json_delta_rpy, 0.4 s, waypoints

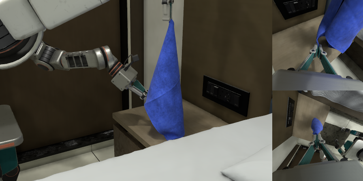R 743 -147 457, 0 -1 -100, -85 -53 0, 1. L 744 -60 115, 57 -51 -65, -71 -70 -8, 2. Camera 140 -1033 588, 45 82 -35, 88 -48 -1

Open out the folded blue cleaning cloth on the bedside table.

{"right": {"position": {"x": -20.7, "y": -28.1, "z": -22.6}, "rotation": {"roll": 0.1, "pitch": 0.2, "yaw": 27.7}, "grip": 0.00}, "left": {"position": {"x": -16.7, "y": 43.1, "z": 24.2}, "rotation": {"roll": 11.7, "pitch": 6.2, "yaw": -6.3}, "grip": 0.00}}
